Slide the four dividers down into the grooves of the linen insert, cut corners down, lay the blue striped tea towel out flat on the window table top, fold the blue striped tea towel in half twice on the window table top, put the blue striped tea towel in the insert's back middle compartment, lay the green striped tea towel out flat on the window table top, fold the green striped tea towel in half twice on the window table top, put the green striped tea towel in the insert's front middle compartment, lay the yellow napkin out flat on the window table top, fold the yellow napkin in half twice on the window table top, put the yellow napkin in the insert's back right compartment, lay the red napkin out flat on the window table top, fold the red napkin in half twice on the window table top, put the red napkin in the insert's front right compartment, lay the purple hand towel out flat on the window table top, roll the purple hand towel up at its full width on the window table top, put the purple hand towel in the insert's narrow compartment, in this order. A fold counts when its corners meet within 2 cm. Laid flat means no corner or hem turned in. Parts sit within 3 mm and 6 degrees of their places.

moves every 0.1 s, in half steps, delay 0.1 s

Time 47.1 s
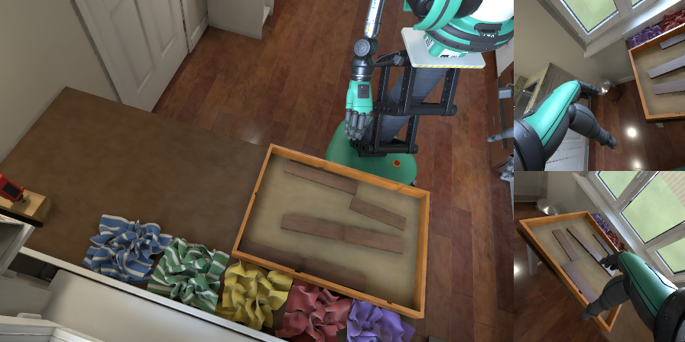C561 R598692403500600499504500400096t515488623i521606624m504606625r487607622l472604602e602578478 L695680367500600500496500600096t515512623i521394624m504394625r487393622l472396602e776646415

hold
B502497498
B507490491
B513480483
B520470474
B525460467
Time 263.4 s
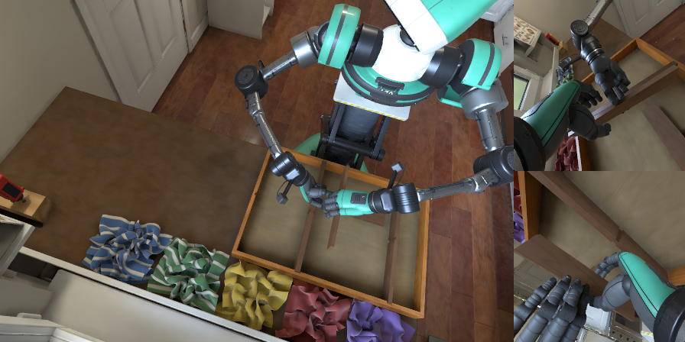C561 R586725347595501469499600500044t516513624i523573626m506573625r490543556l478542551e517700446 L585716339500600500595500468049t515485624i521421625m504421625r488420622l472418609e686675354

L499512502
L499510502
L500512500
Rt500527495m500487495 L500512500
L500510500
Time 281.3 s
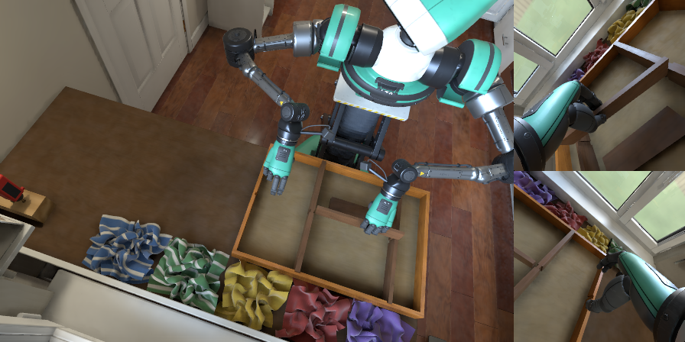C561 R540712360500600500469500405070t515504625i523589625m506589625r490541566l478539560e506674458 L610736333502600494549504587003t514465624i519446625m504447625r488449621l472450609e708682360

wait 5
L502500501t504470486r500503499l501501500
L500500500499500502500
L500498500501498502500
hold
L500498500501498502500
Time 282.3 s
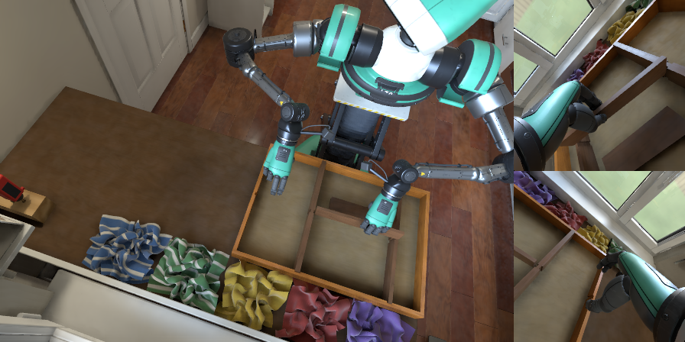C561 R540712360500600500469500405070t515504625i523589625m506589625r490541566l478539560e506674458 L610736333501600494549505587003t514465624i519446626m504447625r488450621l473451609e708682360

hold
L502498501499498502500
L500498500500496500500
L500500500502496501500
hold
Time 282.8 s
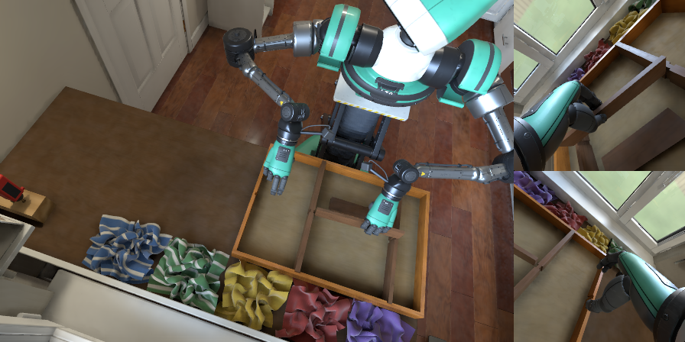C561 R540712360500600500469500405070t515504625i523589625m506589625r490541566l478539560e506674458 L610736333500600495547505588003t514464624i519446626m504447625r488450621l473451609e708682360

L500498500501498502500
hold
Li501520490
hold
L500500500500498500500
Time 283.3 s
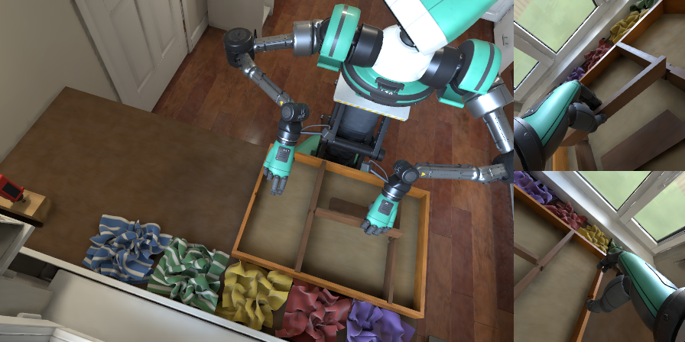C561 R540712360500600500469500405070t515504625i523589625m506589625r490541566l478539560e506674458 L610735333499600496546505589003t514464624i519446625m504447625r488450621l473451609e708682360

hold
hold
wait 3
L498498501499502502500
hold
hold
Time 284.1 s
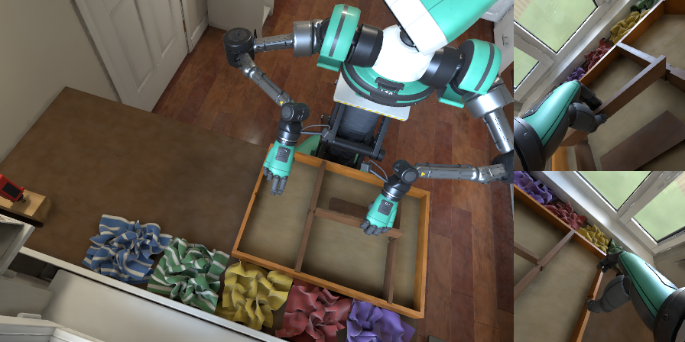C561 R540712360500600500469500405070t515504625i523589625m506589625r490541566l478539560e506674458 L610735333498600495545505589003t514464624i519446625m504447625r488450621l473451609e708683360

hold
hold
L499500502500502500500
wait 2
L499498502500502500500
hold
L498498499
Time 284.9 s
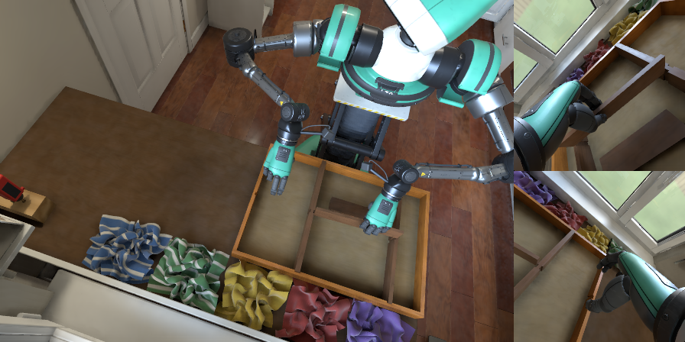C561 R540712360500600500469500405070t515504625i523589625m506589625r490541566l478539560e506674458 L610736333498600495547505588003t514464624i519446625m504447625r488450621l473451609e708683361

L498498499502502501500t504470486r500501499l500499500
L498498501
hold
hold
L500498500
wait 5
Li500521490r500501500l500501500
L499498502500502500500
